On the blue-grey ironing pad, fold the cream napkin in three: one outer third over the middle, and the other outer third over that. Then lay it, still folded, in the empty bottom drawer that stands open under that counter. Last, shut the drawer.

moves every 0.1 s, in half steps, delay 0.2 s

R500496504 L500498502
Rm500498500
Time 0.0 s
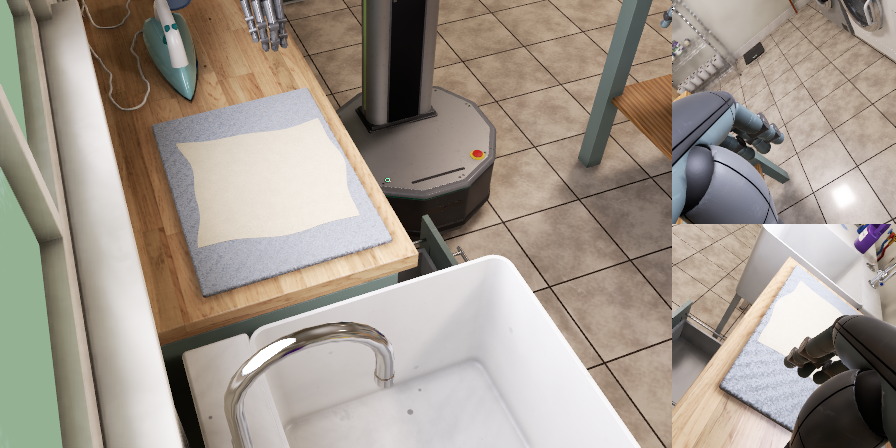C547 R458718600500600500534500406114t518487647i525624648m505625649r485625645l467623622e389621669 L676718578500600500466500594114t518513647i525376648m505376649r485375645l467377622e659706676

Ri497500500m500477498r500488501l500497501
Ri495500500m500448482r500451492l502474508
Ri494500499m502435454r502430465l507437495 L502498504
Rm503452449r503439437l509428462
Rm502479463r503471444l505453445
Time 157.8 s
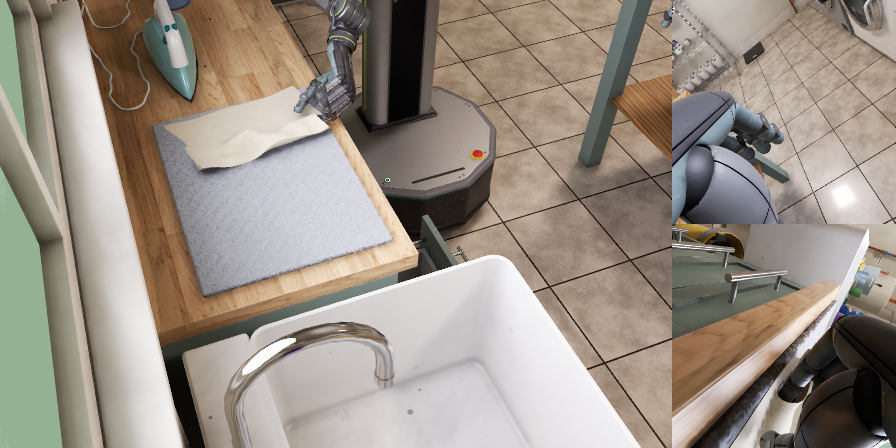C547 R477747561423537448560518422014t518533648i518578649m508552588r488548578l475547571e472727685 L676718578500600500466500594114t518513647i525376648m505376649r485375645l467377622e659706676

R493498517
hold
R498500506
hold
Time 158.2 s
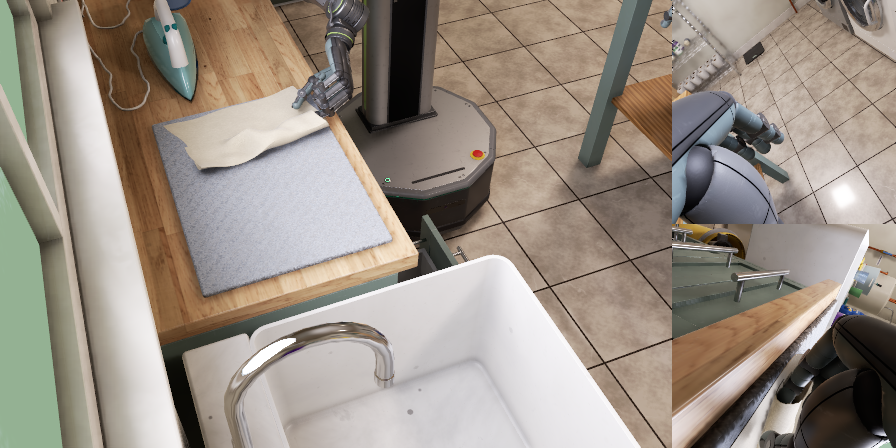C547 R476747564423537448560518422014t518533648i518578649m508552588r488548578l475547571e471727689 L676718578500600500466500594114t518513647i525376648m505376649r485375645l467377622e659706676

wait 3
R500498502496500496500t500503500i500497500
R500498502492500495500t500505500i500496500
R500500500489498493500i500495500
R502500500487498491500t499504500i500495500
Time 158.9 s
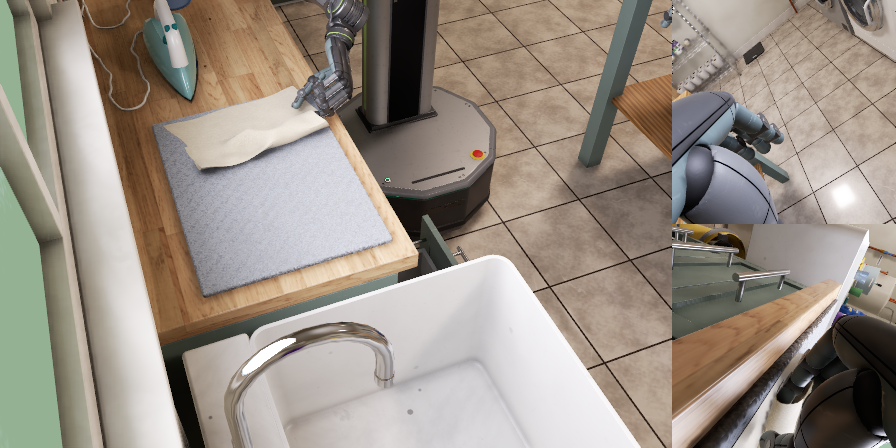C547 R476748564423537448560517422013t518534648i518577649m508552588r488548578l475547571e471727689 L676718578500600500466500594114t518513647i525376648m505376649r485375645l467377622e659706676

R502500500487500491500t499504500i500495500
R502500500489500491500t500504500i501495500
R504500500491500493500t500504500i500495500
Rt500505500i500495500
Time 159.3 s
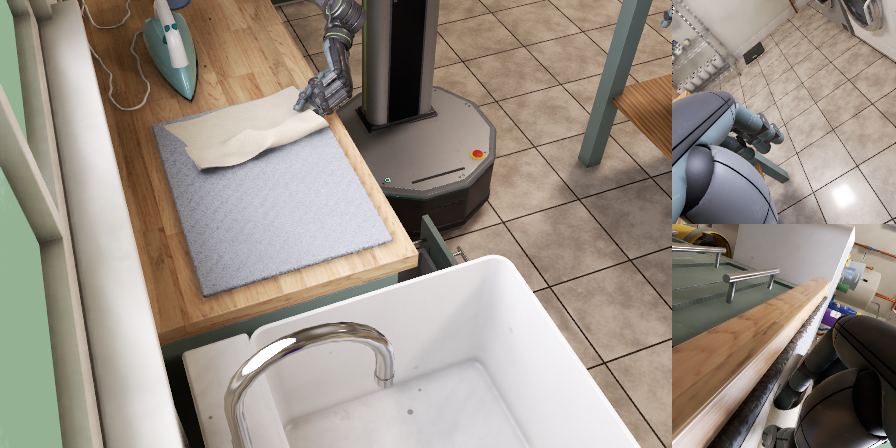C547 R476748564425537446561510422004t518539648i518571649m508552588r488548578l475547571e470727691 L676718578500600500466500594114t518513647i525376648m505376649r485375645l467377622e659706676

R504498498i500495500
Rt500505500i501494500
R504498498t500505500i501494500
Rt500505500i501494499
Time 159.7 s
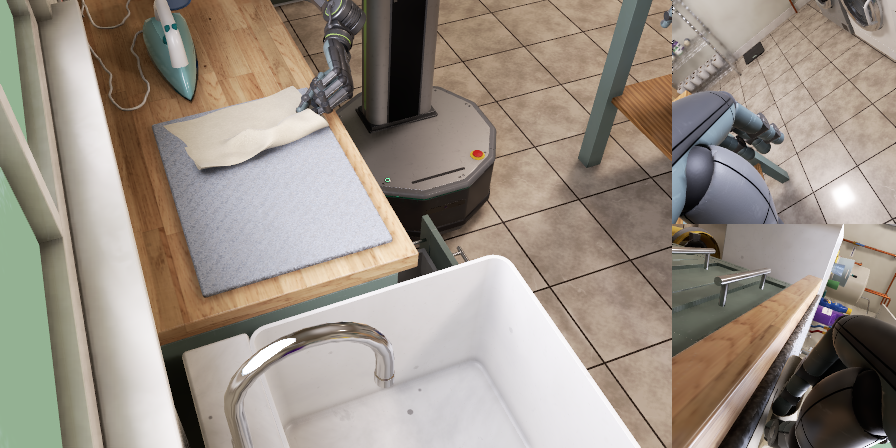C547 R476748563426538444561505421000t518545648i519566650m508552588r488548578l475547571e470727692 L676718578500600500466500594114t518513647i525376648m505376649r485375645l467377622e659706676

R502498500t500506499i501494498
Rt500504499i500496499
Rt500509497i501491497m500500499r500500499l500500499
Rt501512496i502487496m500500496r500500496l500500497
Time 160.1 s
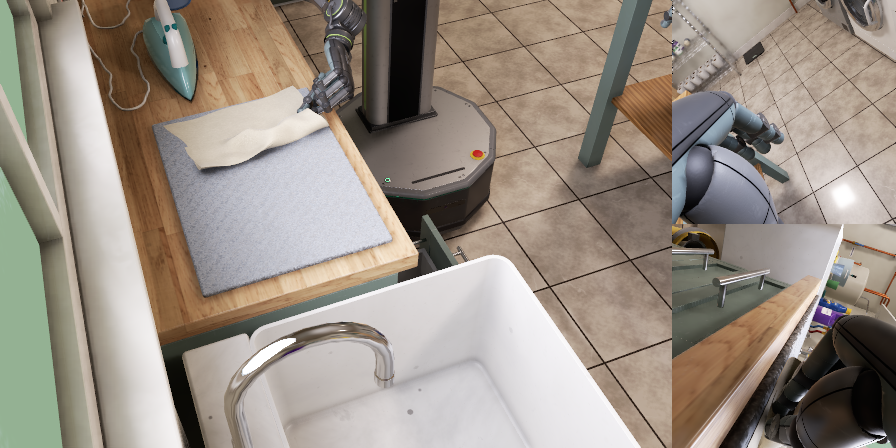C547 R477748563426538444561505421000t518546649i519564650m508552588r488548578l475547571e471727691 L676718578500600500466500594114t518513647i525376648m505376649r485375645l467377622e659706676

Rt501513496i502487496l501500497
Rm500500496r500500496l501501497
Rm500500496r500500497l501501497
Rm500500496r500500497
Ri502487496m500500496r500501497l500500497
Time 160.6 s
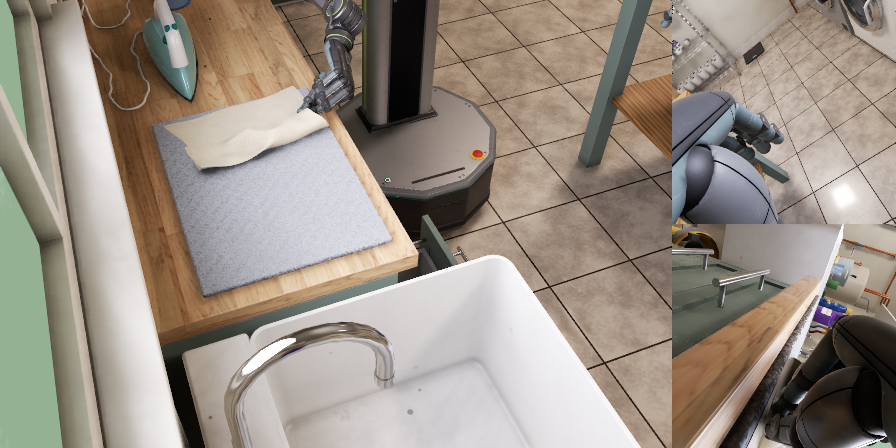C547 R477748562426538444561505421000t518546649i519563650m508552584r488548574l475547568e471727691 L676718578500600500466500594114t518513647i525376648m505376649r485375645l467377622e659706676

Rm500500496r500501497
Rr500501497l500501497
Rm500500497r500501497l500501497
Rm500501497r500501497
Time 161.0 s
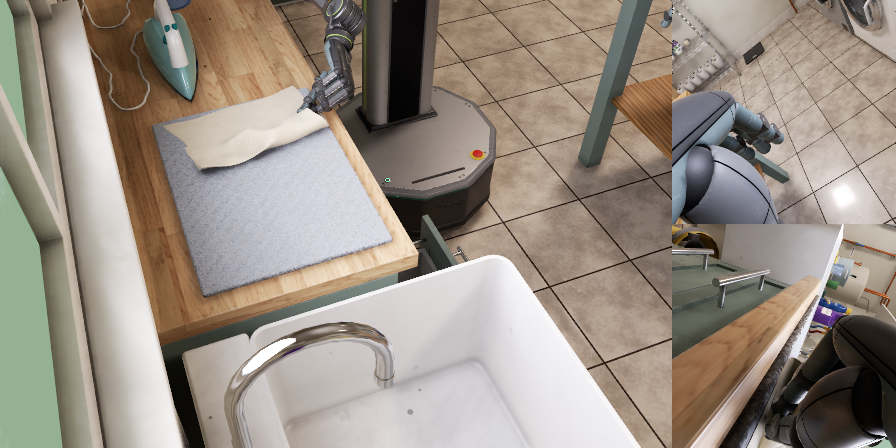C547 R477748562426538444561505421000t518546649i519563650m508552579r488549571l475548564e471727691 L676718578500600500466500594114t518513647i525376648m505376649r485375645l467377622e659706676

Rl500501498
R500496502504498504500r500502498
R500492502515494511500
R500488502523488518500
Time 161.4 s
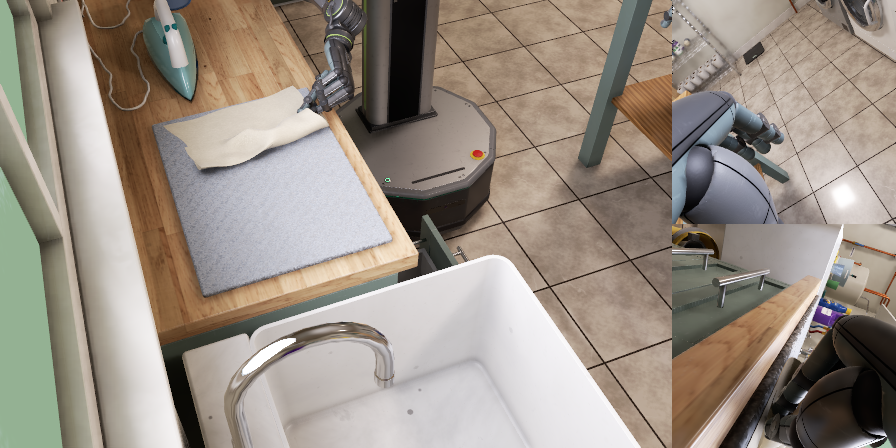C547 R477748562426538444562505421000t518546649i519563650m508553575r488550567l474549561e471727691 L676718578500600500466500594114t518513647i525376648m505376649r485375645l467377622e659706676

R500484502530484524500
R500482502534482526500r499500500
R502482502538480525500
R500484502538482525500
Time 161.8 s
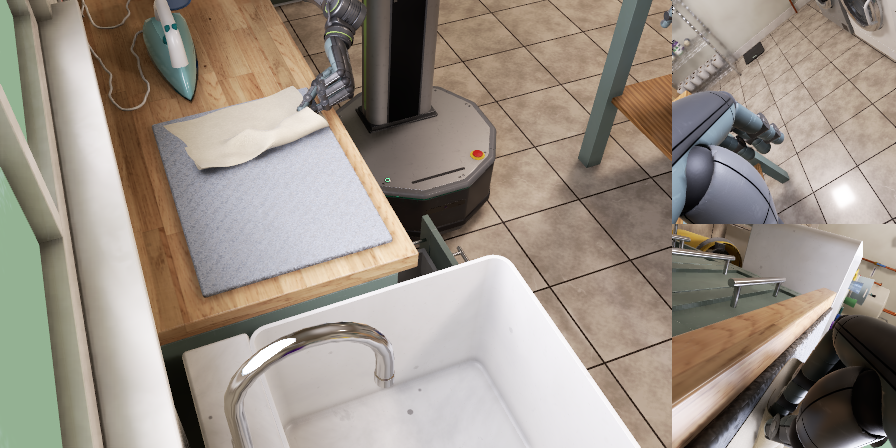C547 R477747563425537444565520427000t518546649i519563650m508553575r488551566l474550560e469727689 L676718578500600500466500594114t518513647i525376648m505376649r485375645l467377622e659706676

R500484502540482525500
R500484502540484525500
R500484502540484523500
R502484500538484523500
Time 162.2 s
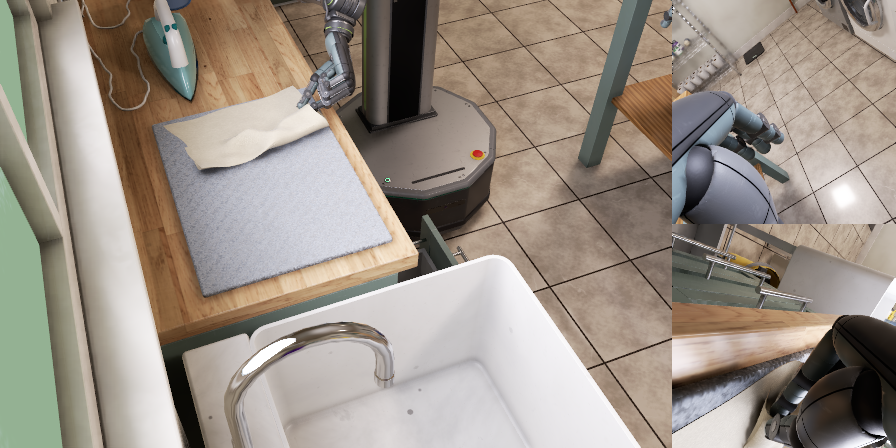C547 R477744563426538445567544440000t517546649i519563650m508553575r488551566l474550561e466726682 L676718578500600500466500594114t518513647i525376648m505376649r485375645l467377622e659706676

R500484502538484523500
R500484502538484525500
R500484502540486525500
R500484502540486525500
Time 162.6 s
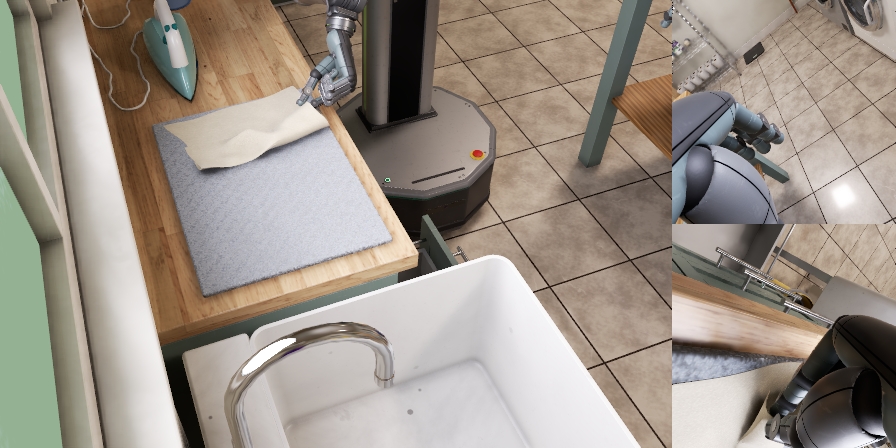C547 R477742563426539446565563457000t517546649i520562650m508553575r488551566l474550561e465725673 L676718578500600500466500594114t518513647i525376648m505376649r485375645l467377622e659706676

R500482500540486525500
R500484500536486521500
hold
R500492502513496507500
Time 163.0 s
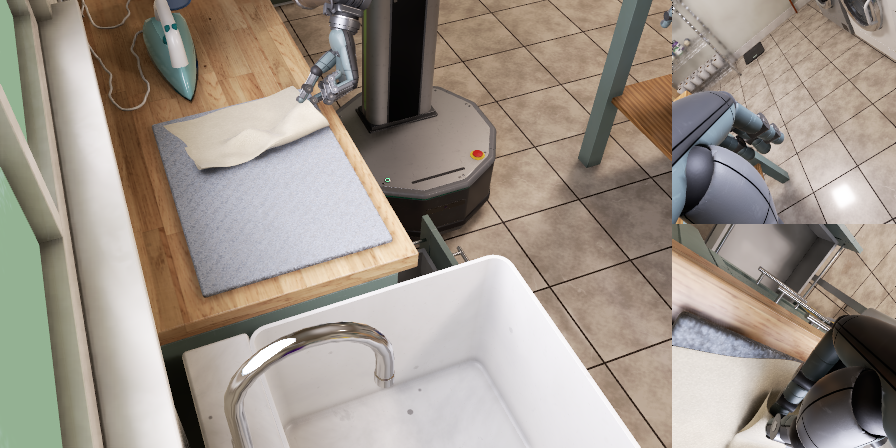C547 R477740563425540448557579478000t517547649i520562650m508553575r488551566l474550561e467724664 L676718578500600500466500594114t518513647i525376648m505376649r485375645l467377622e659706676

hold
hold
hold
hold
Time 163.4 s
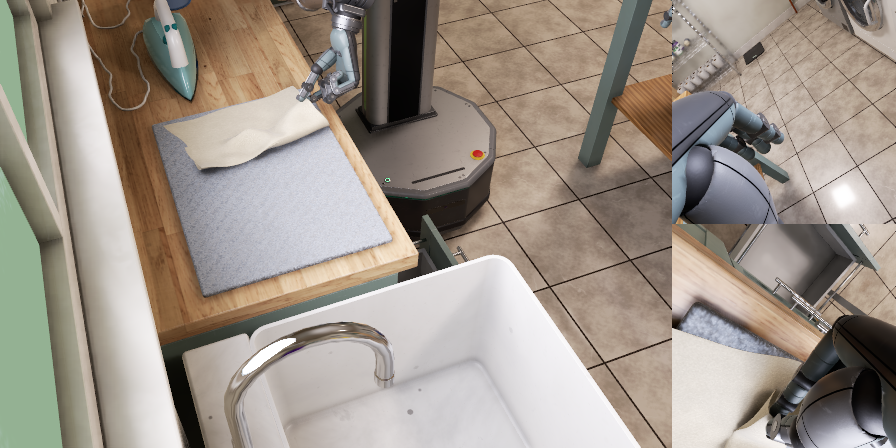C547 R477739563425541449554583486000t516547649i520562650m508553575r488551566l474550561e468723659 L676718578500600500466500594114t518513647i525376648m505376649r485375645l467377622e659706676

hold
hold
hold
hold
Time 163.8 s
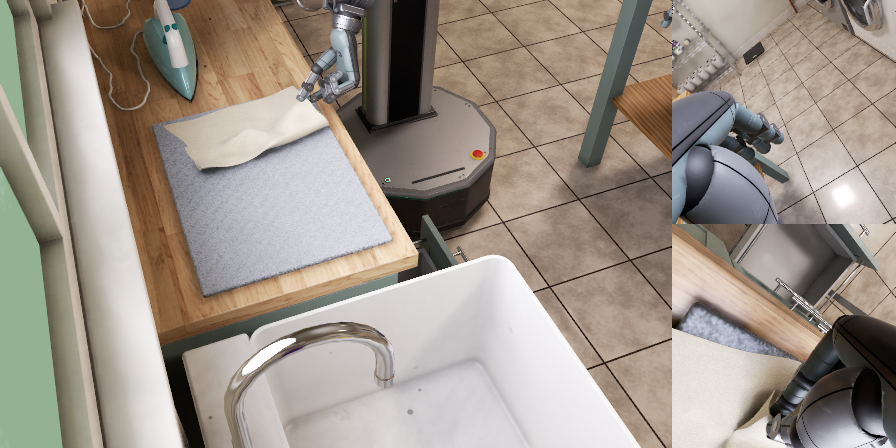C547 R477739563424541449554583486000t516547649i520562650m508553575r488551566l474550561e468723658 L676718578500600500466500594114t518513647i525376648m505376649r485375645l467377622e659706676

hold
hold
hold
hold
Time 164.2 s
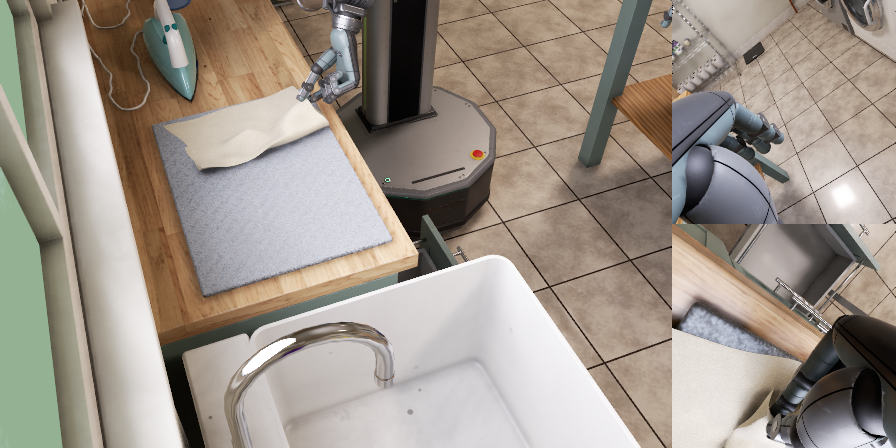C547 R477739563424541449554583486000t516547649i520562650m508553575r488551566l474550561e468723658 L676718578500600500466500594114t518513647i525376648m505376649r485375645l467377622e659706676

hold
hold
hold
hold
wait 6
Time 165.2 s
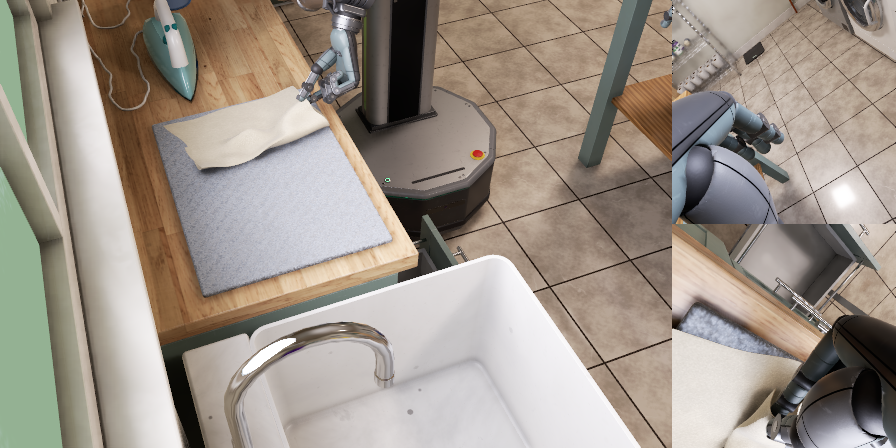C547 R477739563424541449554583486000t516547649i520562650m508553575r488551566l474550561e468723659 L676718578500600500466500594114t518513647i525376648m505376649r485375645l467377622e659706676

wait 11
R502484500509496507500
R502470496517490513500
R503456492523488516500
R503452492525488516500
R503450492519490513500
R503450490513494509500
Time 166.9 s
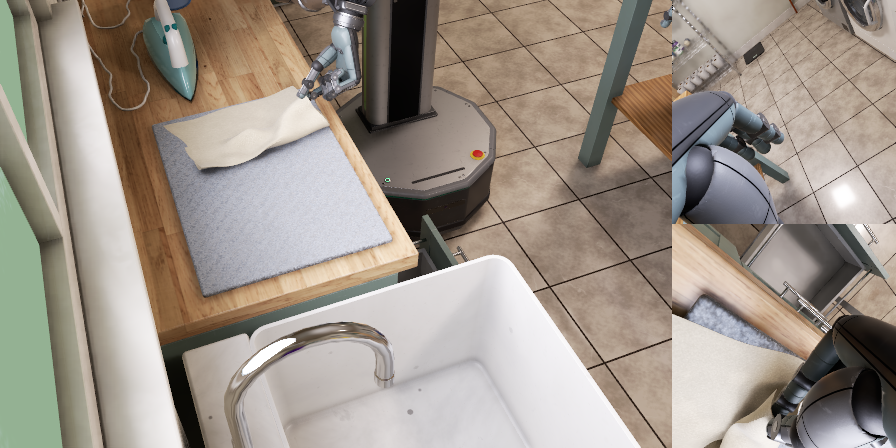C547 R477736562424540448551586493000t516547649i520562650m508553575r488551566l474550561e469722654 L676718578500600500466500594114t518513647i525376648m505376649r485375645l467377622e659706676

R501450490508496505500
R501452490
R500464494
R502478496502500502500
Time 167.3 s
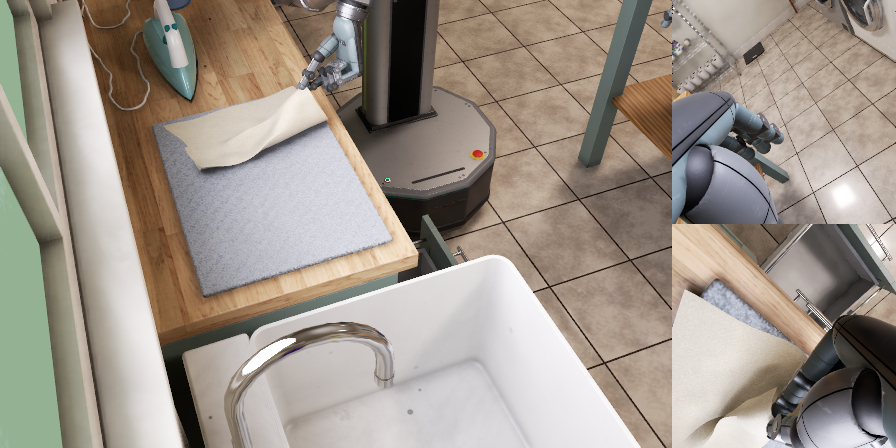C547 R478729560425541448546589503000t516547649i520562650m508553575r488551566l474550561e470719646 L676718578500600500466500594114t518513647i525376648m505376649r485375645l467377622e659706676

hold
hold
hold
hold
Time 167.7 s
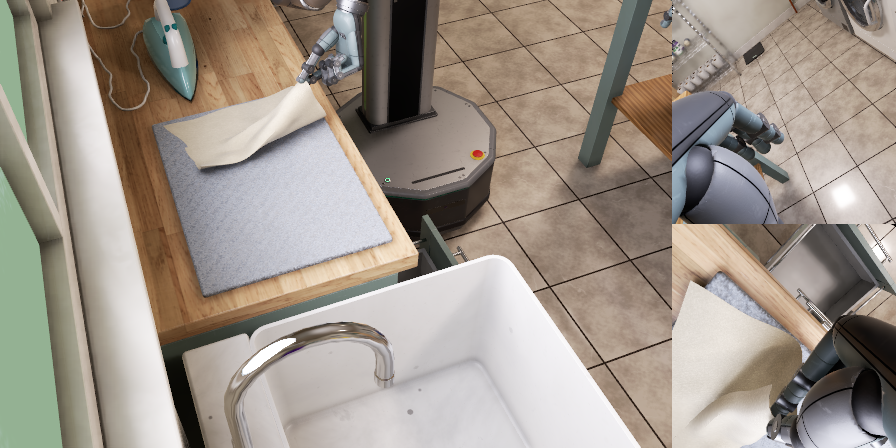C547 R478725559424541449545589505000t516547649i520562650m508553575r488551566l474550561e470717642 L676718578500600500466500594114t518513647i525376648m505376649r485375645l467377622e659706676

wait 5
R501508516502500502500
R504518528506500502500
R507528540510502503500
R507532542510502503500
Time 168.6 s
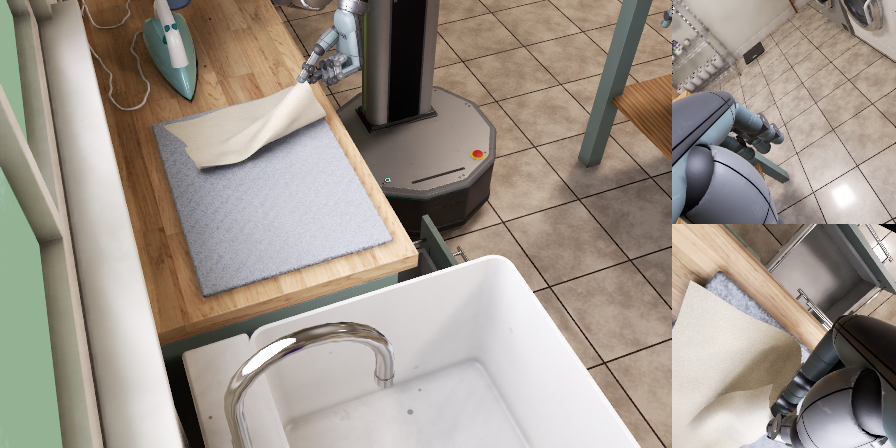C547 R478725559424541449544589505000t516547649i520562650m508553575r488551566l474550561e471717642 L676718578500600500466500594114t518513647i525376648m505376649r485375645l467377622e659706676

R507538538512500505500
R508542531514500505500
R510544527517498507500
R510544525516498505500
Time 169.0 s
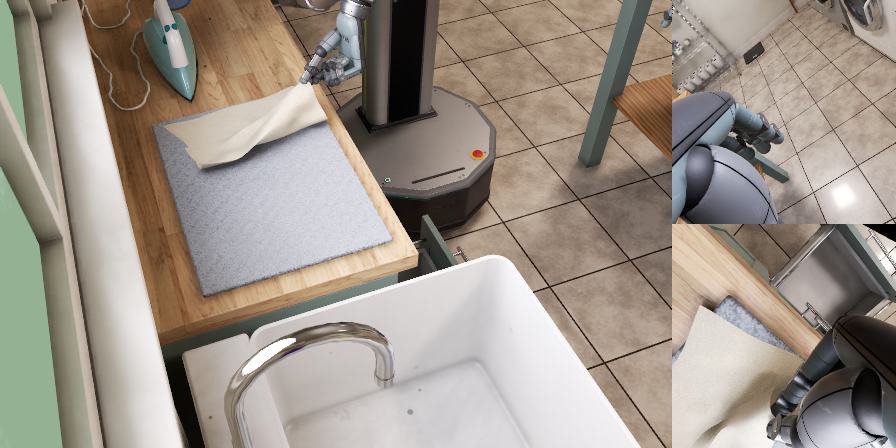C547 R479730565423542452543590510000t516547649i520562650m508553575r488551566l474550561e474720647 L676718578500600500466500594114t518513647i525376648m505376649r485375645l467377622e659706676

R507532519
R503518512506500502500
hold
R500500504
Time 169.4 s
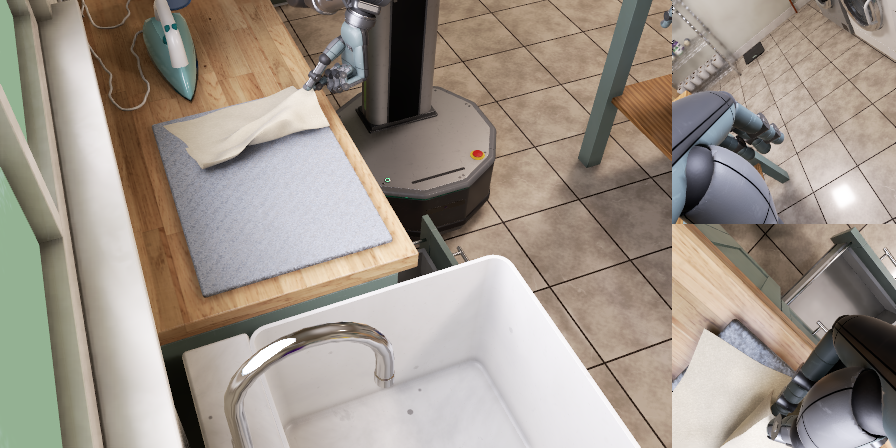C547 R480737569422544455540590518000t515547649i520562650m508553575r488551566l474550561e478722651 L676718578500600500466500594114t518513647i525376648m505376649r485375645l467377622e659706676

hold
hold
hold
hold
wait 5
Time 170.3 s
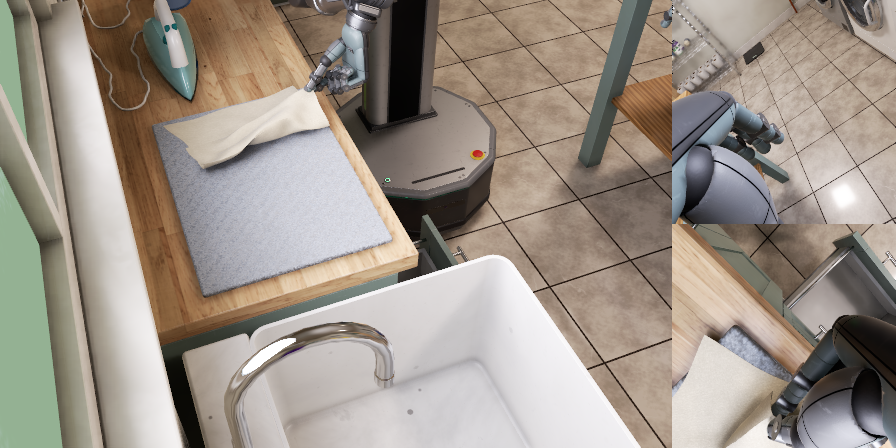C547 R480738570422544455540590519000t515547649i520562650m508553575r488551566l474550561e478722651 L676718578500600500466500594114t518513647i525376648m505376649r485375645l467377622e659706676

hold
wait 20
R502506500498500500500
R504516496496502498500
R506524494
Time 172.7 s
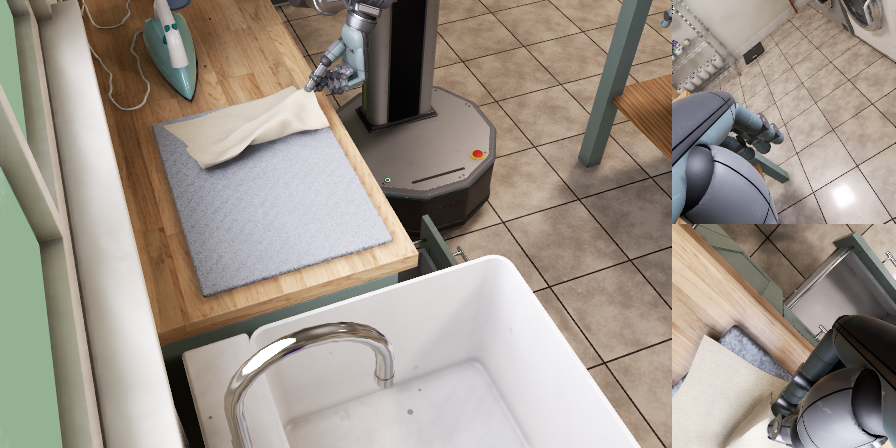C547 R480738569422544455540590519000t515547649i520562650m508553575r488551566l474550561e478722651 L676718578500600500466500594114t518513647i525376648m505376649r485375645l467377622e659706676

R507528489496502496500
R509522483
R510516477
R510510471500500498500
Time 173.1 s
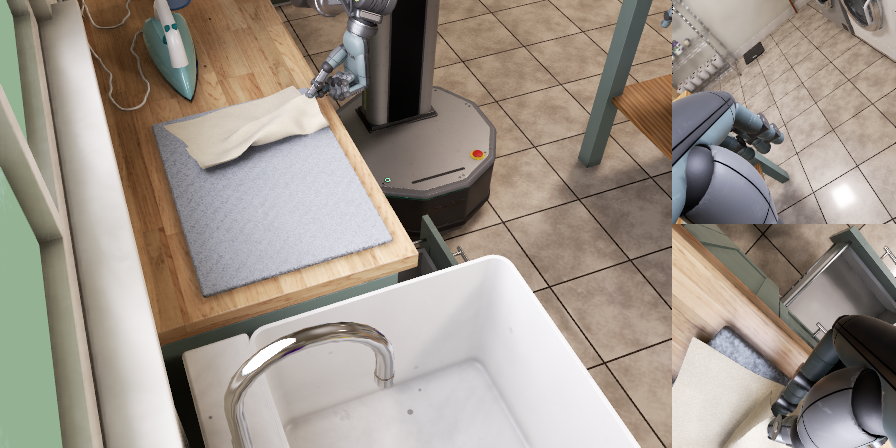C547 R481741568422544455541590516000t515547649i520562650m508553575r488551566l474550561e479723652 L676718578500600500466500594114t518513647i525376648m505376649r485375645l467377622e659706676

R512508471
R512506469502500498500
R512506471
R508502479
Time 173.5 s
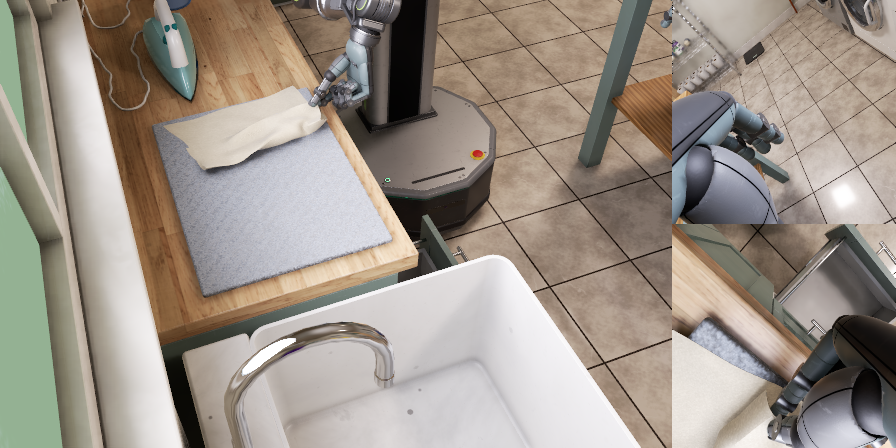C547 R483744564422544455542589516000t515547649i520562650m508553575r488551566l474550561e481722649 L676718578500600500466500594114t518513647i525376648m505376649r485375645l467377622e659706676

R503502490500500498500
hold
hold
hold
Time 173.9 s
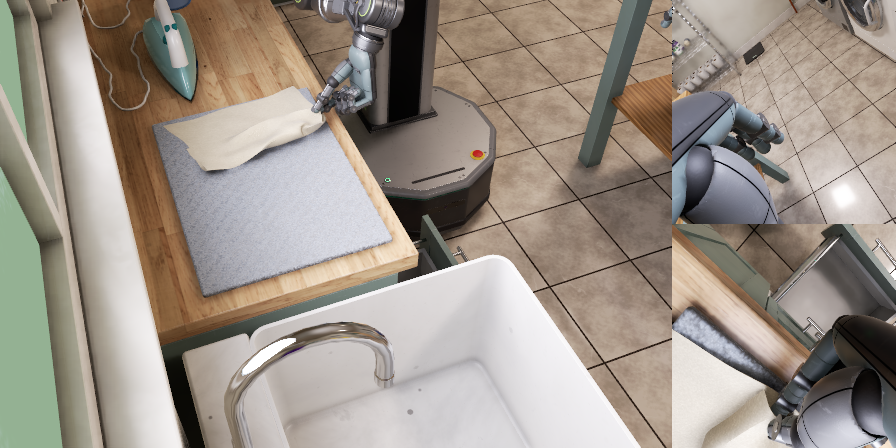C547 R484745560423545456542589517000t515547649i520562650m508553575r488551566l474550561e482721646 L676718578500600500466500594114t518513647i525376648m505376649r485375645l467377622e659706676

hold
hold
hold
hold
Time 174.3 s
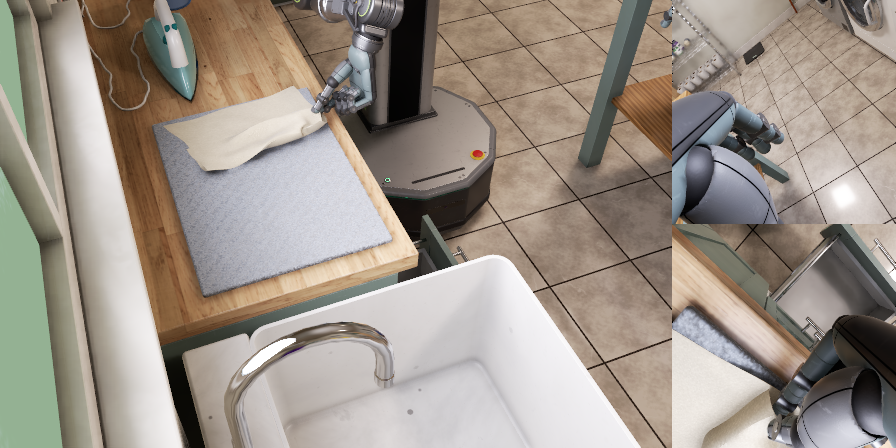C547 R484745560423545456543589516000t515547649i520562650m508553575r488551566l474550561e482721646 L676718578500600500466500594114t518513647i525376648m505376649r485375645l467377622e659706677

hold
hold
hold
hold
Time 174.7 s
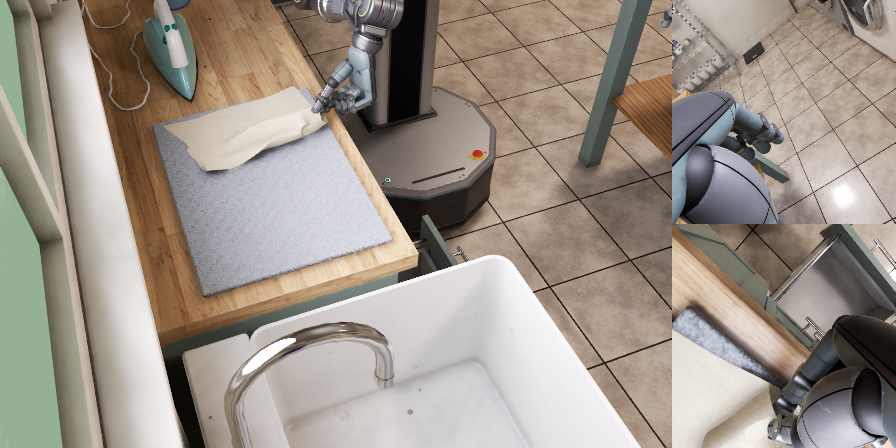C547 R484745560423545456543589516000t515547649i520562650m508553575r488551566l474550561e482721646 L676718578500600500466500594114t518513647i525376648m505376649r485375645l467377622e659706677

hold
hold
hold
hold
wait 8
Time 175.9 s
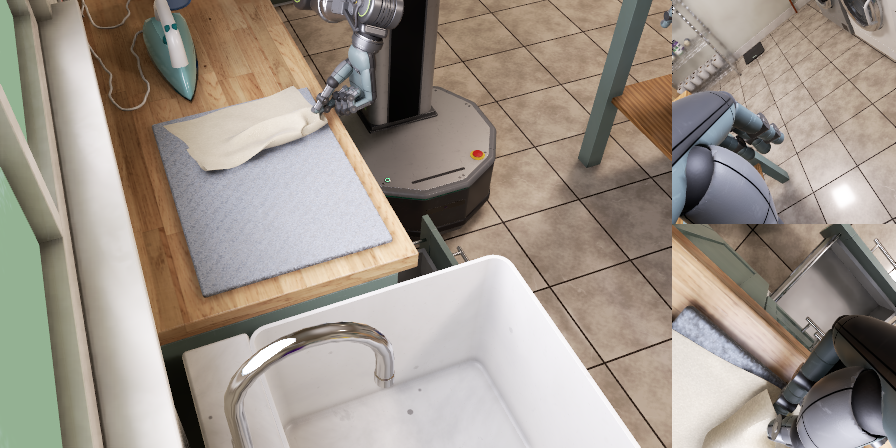C547 R484745560423545456543589516000t515547649i520562650m508553575r488551566l474550561e482721646 L676718578500600500466500594114t518513647i525376648m505376649r485375645l467377622e659706676

hold
hold
hold
hold
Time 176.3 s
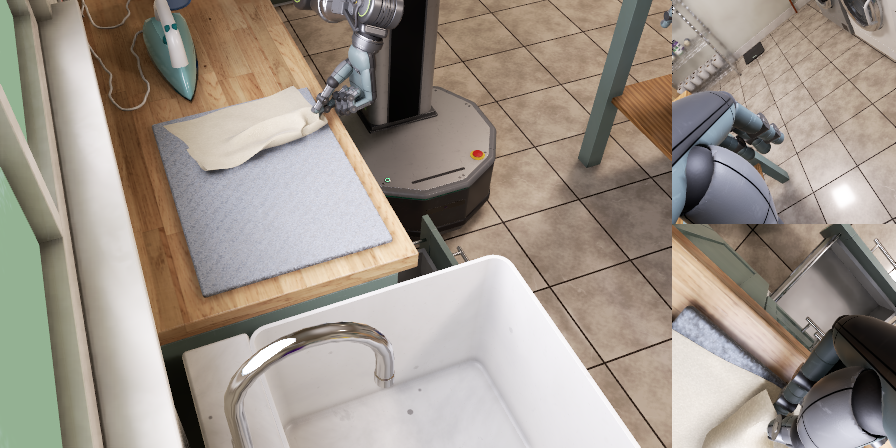C547 R484745560423545456543589516000t515547649i520562650m508553575r488551566l474550561e482721646 L676718578500600500466500594114t518513647i525376648m505376649r485375645l467377622e659706676

hold
hold
hold
hold
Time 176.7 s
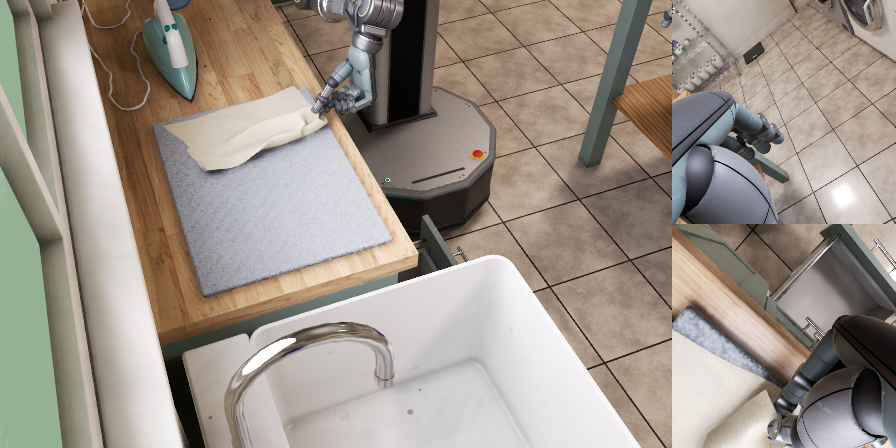C547 R484745560423545456543589516000t515547649i520562650m508553575r488551566l474550561e482721646 L676718578500600500466500594114t518513647i525376648m505376649r485375645l467377622e659706676

hold
hold
hold
hold
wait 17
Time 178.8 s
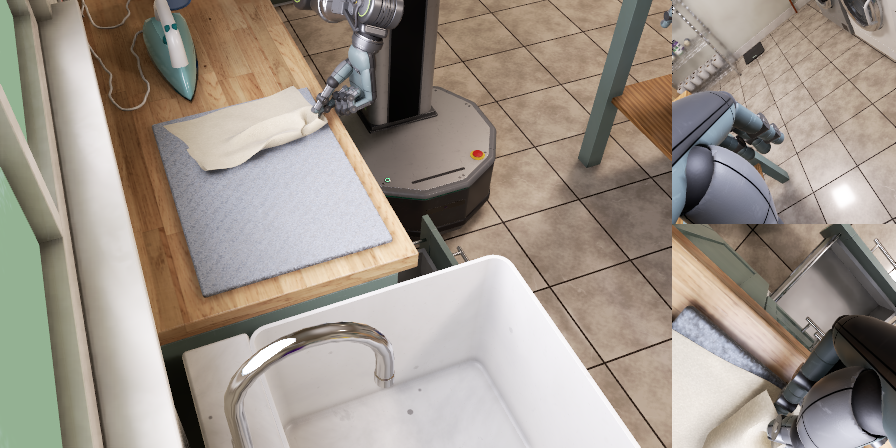C547 R484745560423545456543589516000t515547649i520562650m508553575r488551566l474550561e482721646 L676718578500600500466500594114t518513647i525376648m505376649r485375645l467377622e659706676

hold
hold
hold
hold
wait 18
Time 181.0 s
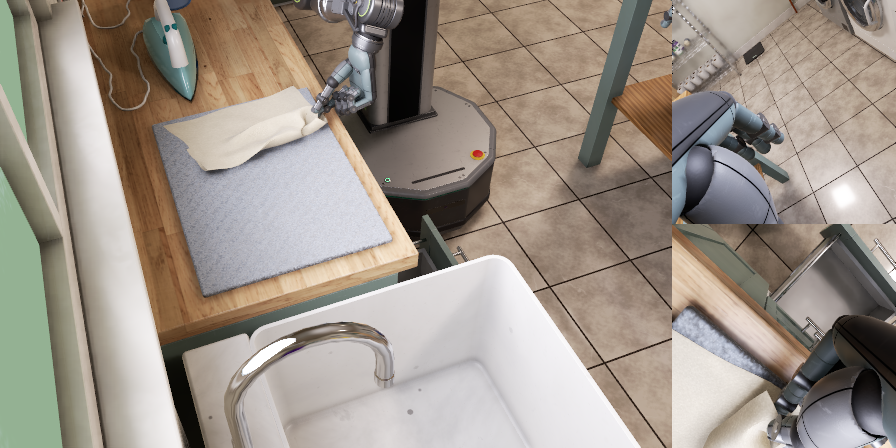C547 R484745560423545456543589516000t515547649i520562650m508553575r488551566l474550561e482721646 L676718578500600500466500594114t518513647i525376648m505376649r485375645l467377622e659706676

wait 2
R502494506
R505490512
R505492516
R505494518
R503500518
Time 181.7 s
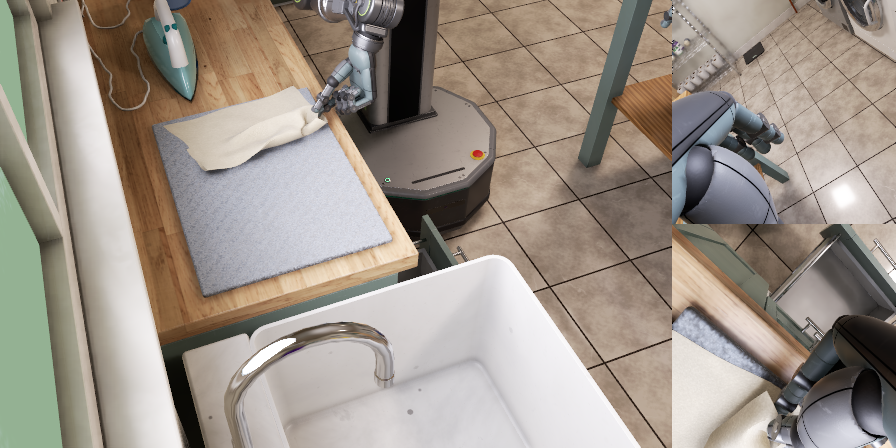C547 R484744560423545456543589516000t515547649i520562650m508553575r488551566l474550561e482721646 L676718578500600500466500594114t518513647i525376648m505376649r485375645l467377622e659706676

R501504518
hold
hold
R498500504
